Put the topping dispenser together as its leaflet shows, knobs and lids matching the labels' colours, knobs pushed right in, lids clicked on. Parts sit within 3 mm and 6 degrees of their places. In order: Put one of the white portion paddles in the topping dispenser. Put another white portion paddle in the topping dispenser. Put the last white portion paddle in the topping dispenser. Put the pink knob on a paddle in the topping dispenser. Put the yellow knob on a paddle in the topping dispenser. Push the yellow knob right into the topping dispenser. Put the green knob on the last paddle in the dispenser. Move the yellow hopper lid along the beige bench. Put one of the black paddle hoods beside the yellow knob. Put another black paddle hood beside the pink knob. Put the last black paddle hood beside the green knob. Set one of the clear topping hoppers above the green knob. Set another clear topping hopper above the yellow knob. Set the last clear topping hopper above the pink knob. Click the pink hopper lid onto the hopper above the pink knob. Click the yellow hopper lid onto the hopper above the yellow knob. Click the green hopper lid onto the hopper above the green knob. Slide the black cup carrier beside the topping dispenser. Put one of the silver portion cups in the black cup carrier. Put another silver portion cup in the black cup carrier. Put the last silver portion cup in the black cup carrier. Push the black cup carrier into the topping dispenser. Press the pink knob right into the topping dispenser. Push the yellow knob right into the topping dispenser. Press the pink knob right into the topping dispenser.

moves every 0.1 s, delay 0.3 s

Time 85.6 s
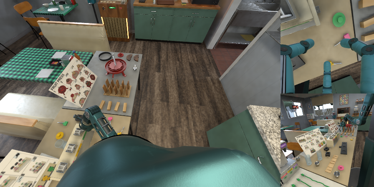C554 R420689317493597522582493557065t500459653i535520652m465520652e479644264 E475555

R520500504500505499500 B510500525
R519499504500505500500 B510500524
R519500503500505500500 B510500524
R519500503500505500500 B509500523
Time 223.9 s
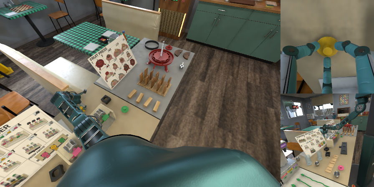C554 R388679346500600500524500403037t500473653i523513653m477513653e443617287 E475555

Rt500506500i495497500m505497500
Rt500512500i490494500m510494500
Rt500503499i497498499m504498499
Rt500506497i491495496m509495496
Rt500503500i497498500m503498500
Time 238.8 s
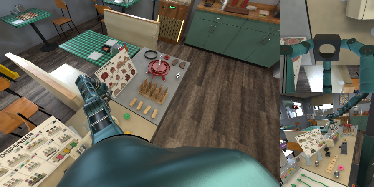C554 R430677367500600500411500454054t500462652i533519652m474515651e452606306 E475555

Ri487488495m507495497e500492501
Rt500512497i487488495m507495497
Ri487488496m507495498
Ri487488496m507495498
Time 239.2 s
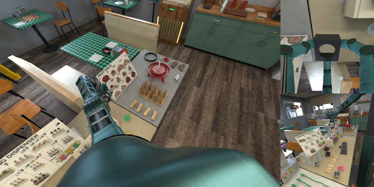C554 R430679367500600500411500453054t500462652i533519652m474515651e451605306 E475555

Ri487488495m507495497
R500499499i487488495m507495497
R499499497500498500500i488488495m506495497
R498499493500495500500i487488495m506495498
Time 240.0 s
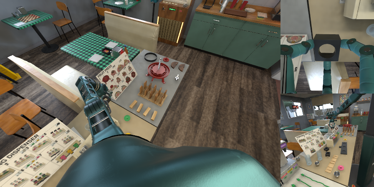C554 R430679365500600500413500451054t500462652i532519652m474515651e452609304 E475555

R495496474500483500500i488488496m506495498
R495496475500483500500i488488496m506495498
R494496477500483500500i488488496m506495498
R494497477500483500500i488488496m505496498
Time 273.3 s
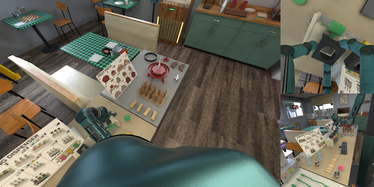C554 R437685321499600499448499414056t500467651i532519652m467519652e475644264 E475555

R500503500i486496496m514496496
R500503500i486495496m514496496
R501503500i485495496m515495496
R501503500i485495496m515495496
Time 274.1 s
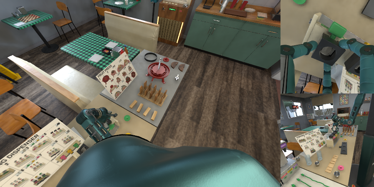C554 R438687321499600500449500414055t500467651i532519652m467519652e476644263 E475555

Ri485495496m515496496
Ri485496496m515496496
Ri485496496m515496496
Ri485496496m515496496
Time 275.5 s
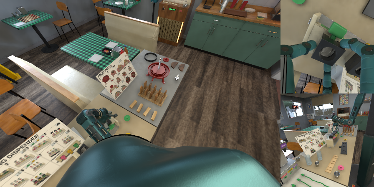C554 R438688321499600500448499414062t500464651i535520652m464521652e476644263 E475555

Rt500498501
hold
Rt500499500
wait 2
R501497501
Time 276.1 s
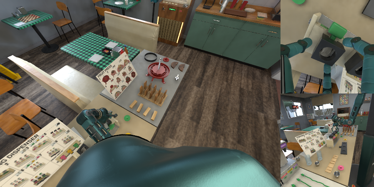C554 R438688321499600500448499414076t500454652i540523652m459524652e476644263 E475555

R501494501
R500490500500499500500
R498486500500497500500
R494485500500495500500
R491487499500492500500
R486491499500488500500
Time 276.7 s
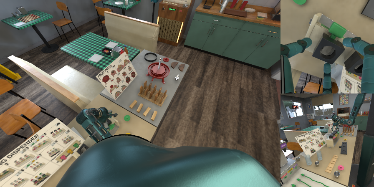C554 R438685321499600500449499414076t500454652i540523652m459524652e476644263 E475555

R482494499500486500500
R481496499500484500500m501499500
R482497500500484500500
R482498500500484500500
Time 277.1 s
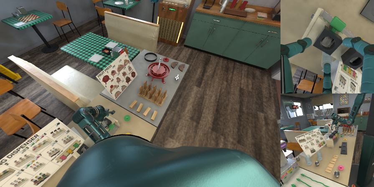C554 R434680321499600500460500408076t500454652i540523652m459524652e474643264 E475555

R481498499500484500500
R481498499500484500500
R481499499500484500500t500501500i499500500
R481502499500483501500t500504500i495497500m505497500
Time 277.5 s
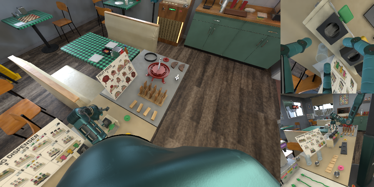C554 R426678321500600500482500402076t500454652i540523652m460523652e471642265 E475555

R481504500500483501500t500500501i500500501m500500501
R482506500500484501500t500500501m500500501
R482506500500484501500t500499500i501501500m499501500
R482507501501484500500
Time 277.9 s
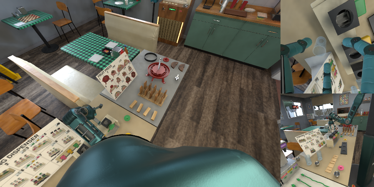C554 R418678321500600500507500400074t500455652i539523652m461523652e469641266 E475555

R481507501501484500500
R482507499500484501500
R483507499500485501500
R485509499500486501500
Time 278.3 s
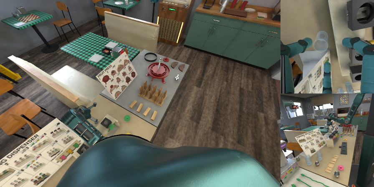C554 R410681321500600500531500405073t500455653i539522652m461522653e466640266 E475555

R488512498500488500500
R494516498500491500500
R497518498500492501500
R500517498500494501500
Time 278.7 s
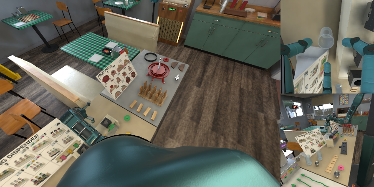C554 R402685320500600500552500414073t500455652i539522652m461522652e464639268 E475555

R501515498500496500500
R501511498500497500500
R500506498
hold
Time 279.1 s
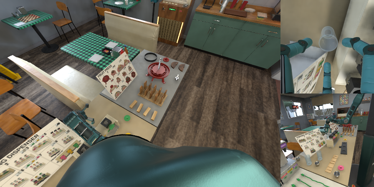C554 R401692320500600500562500422073t500455652i539522652m461522652e465639267 E475555

hold
R499500500
hold
R500500500
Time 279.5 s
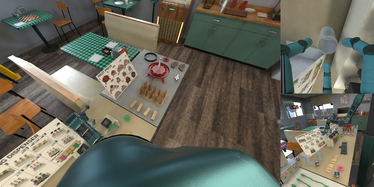C554 R401695319500600500564500423073t500455652i539522652m461522652e465640267 E475555

R500503500
R500506499t500501500i499500500m501500500
R499509498t500504499i495497499m505497499
R499512498t500501500i499499500m501499500
R499513499t500504500i496498500m504498500
R499512500t500500501i501501501m499501501
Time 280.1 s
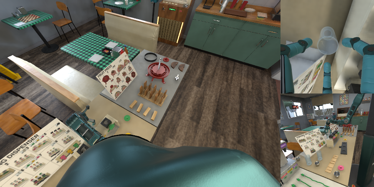C554 R400696319500600500564500423073t500455652i539522652m461522652e465640267 E475555

R500511500
R501510500
R502508500t500499500
R501505500
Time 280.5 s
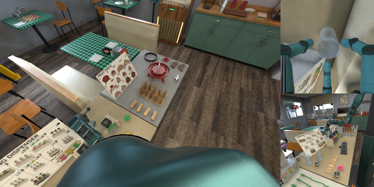C554 R400701318500600500564500423066t500459652i536521652m464521652e465640267 E475555

R500503500
hold
hold
hold
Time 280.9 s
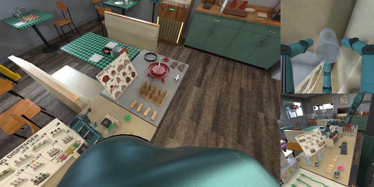C554 R400705318500600500564500423069t500457653i537521653m463521653e465640267 E475555

Rt500506500i495497500m505497500
Rt500511500i491495500
Rt500506500i495497500
Rt500506500i495497500m505497500
Rt500502500i499499500m502499500
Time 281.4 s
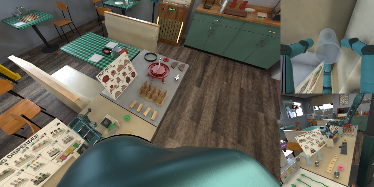C554 R400705318500600500564500423065t500460653i535520653m465520653e465640267 E475555

Rt500506498i494496498m506497498
Rt500510497i488493496m510494496
Rt500512496i484491494m513492495
hold
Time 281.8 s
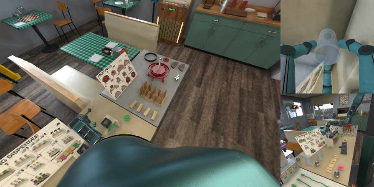C554 R400705318500600500564500423054t500466653i531518653m469518653e465640267 E475555

hold
R501496500
R501492500
R500485500
R500478500
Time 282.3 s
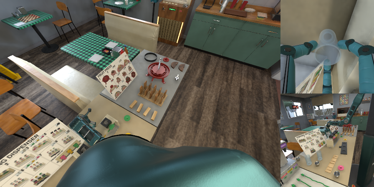C554 R400705318500600500564500423050t500467652i530517652m471517652e465640267 E475555

R500468501500501500500
R500461503500503500500
R501456505500505500500
R503454505499507500500
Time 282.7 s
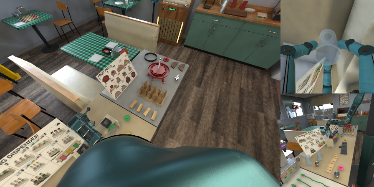C554 R400697318500600500564500423050t500467652i530517652m471517652e465640266 E475555

R505454505499509499500
R507456505500510499500
R513459505500512500500
R520464504500514500500
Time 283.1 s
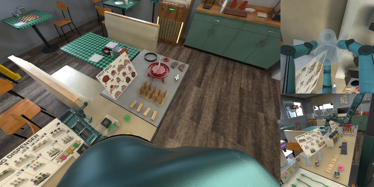C554 R401681320499600500559500419050t500467652i530517652m471517652e464639268 E475555

R526470503500514499500
R530478502499513499500
R532487502499512499500
R531494502499510500500
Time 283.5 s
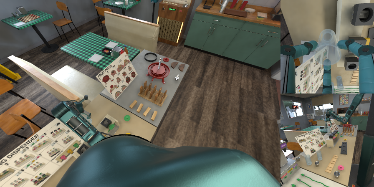C554 R407663322499600500543501410050t500467652i530517652m471517652e461637271 E475555

R532499500499509500500
R533503498499508499500
R531503498500507499500
R527502499500506500500
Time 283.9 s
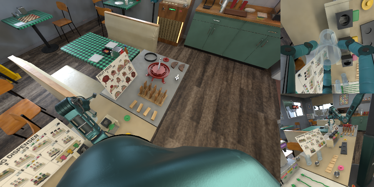C554 R421657323498600499525500403050t500467652i530517652m471517652e467639271 E475555

R520503499500505500500
R514505499
R508506500500502500500
R505506501
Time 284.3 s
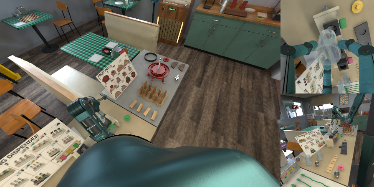C554 R433658322498600499516500401050t500467652i530517652m471517652e472642269 E475555

R503504500m512494497
R501502500500500499500
Rm512494497
R500500500m512494496
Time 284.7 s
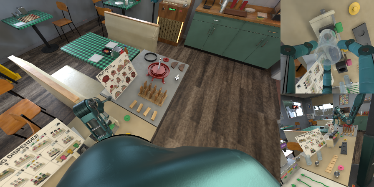C554 R437660322498600499512500401050t500467652i530517652m471517652e475643267 E475555

hold
hold
Rm512495496
R500500499m512495496
R500500499499500501500m512495496
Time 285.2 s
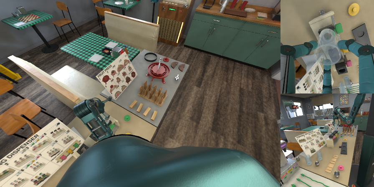C554 R438661322499600499512500401050t500467652i530517652m471517652e476643266 E475555

Rm512495496
R500500499m512495496
R500501499m512495496
R500501499500500501500m512495496
R500500500m512495496
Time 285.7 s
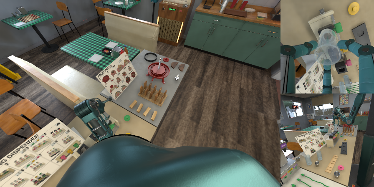C554 R437661322498600498512499401050t500467652i530517652m471517652e476643266 E475555

Rm512495496
Rm512495496
Rm512495496
Rm512495496
Rm512495496
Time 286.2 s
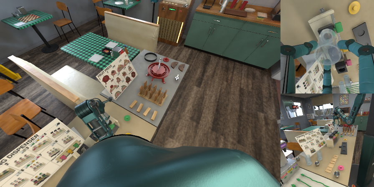C554 R437661321497600498512499401050t500467652i530517652m471517652e476643266 E475555

R501500500i485492495m512495496
R501501500i485492495m512495496
R500502499i485492495m512495496
R500503499i485492495m512495496
R500503500i485492495m512495496
R500503500i485492495m512495496
R500502500i485492495m512495496
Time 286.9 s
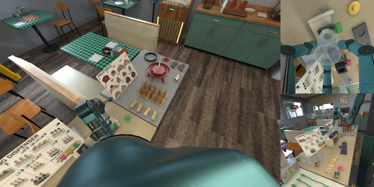C554 R438662321497600498512499401050t500467652i530517652m471517652e477643265 E475555

R500502500i485492495m512495496
R501502500i485492495m512495496
R501503500i485492495m512495496
R500503500i485492495m512495496
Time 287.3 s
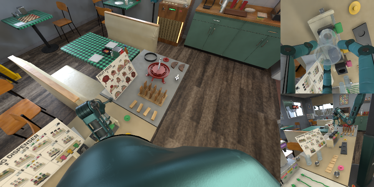C554 R438663321497600499512499401050t500467652i530517652m471517652e477644265 E475555

R500503499i485492495m512495496
Ri485492495m512495496
Ri485492495m512495496
Ri485492495m512495496
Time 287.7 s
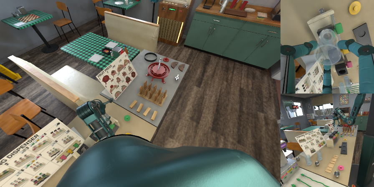C554 R438664321497600498512499401050t500467652i530517652m471517652e478644265 E475555

Ri485492495m512495496
Rt500508497i489494496m509497497
Rt500503499i496498499m503499499
Rt500499500i501500500m499500500
Rt500499500i501501500
Rt500498500i502501500m499501500
Rt500498500i502501500m498501500
Rt500494500i505503500m495503500
Rt500491500i507504500m492505500
Rm494504500
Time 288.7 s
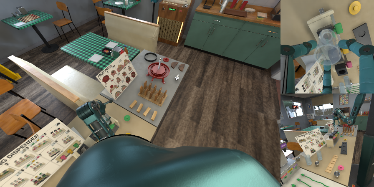C554 R438664321497600498512499401055t500465652i532518652m469518652e478644264 E475555

hold
hold
hold
hold
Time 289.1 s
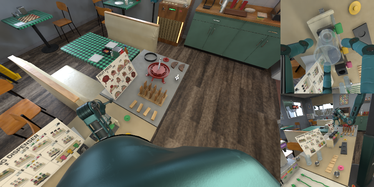C554 R438664321497600498512499401072t500456652i538522652m462522652e478644264 E475555

hold
R500498501
R499494501
R499489500
R500485499
R498481497500499500500
R495480493500497500500
